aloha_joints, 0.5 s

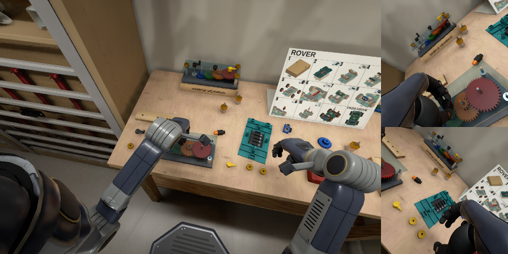R joints -24 3 38 125 16 -94 -24, 399 -218 144, 0 -1 -100, 97 26 0, 36, tips 15 21 124, 24 72 126, 6 72 125, -10 40 66, -21 39 59. L joints 51 11 -76 114 -6 -84 27, 436 116 105, 0 0 -100, -100 0 0, 12, tips 14 -34 123, 24 -62 125, 5 -60 125, -10 -43 56, -22 -42 51. Torso joints 655. Base. Head 12 55. Camera 103 16 685, 56 12 -82, 21 -98 0
[0.884, 0.191, -1.318, 1.997, -0.105, -1.463, 0.463, 0.13, 0.014, -0.034, 0.123, 0.024, -0.062, 0.125, 0.005, -0.060, 0.125, -0.010, -0.043, 0.056, -0.022, -0.042, 0.051, -0.414, 0.046, 0.671, 2.184, 0.276, -1.642, -0.425, 0.38, 0.015, 0.021, 0.124, 0.024, 0.072, 0.126, 0.006, 0.072, 0.125, -0.010, 0.040, 0.066, -0.021, 0.039, 0.059, 0.655, 0.000, 0.000, 0.000, 0.209, 0.961]

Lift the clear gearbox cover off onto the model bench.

[0.840, 0.239, -1.301, 2.016, -0.079, -1.508, 0.499, 0.00, 0.017, -0.057, 0.114, 0.022, -0.048, 0.119, 0.006, -0.050, 0.119, -0.011, -0.043, 0.056, -0.022, -0.042, 0.051, -0.413, 0.044, 0.672, 2.182, 0.278, -1.639, -0.426, 0.37, 0.015, 0.021, 0.124, 0.024, 0.072, 0.125, 0.006, 0.072, 0.125, -0.010, 0.040, 0.066, -0.021, 0.039, 0.059, 0.655, 0.000, 0.000, 0.000, 0.208, 0.959]
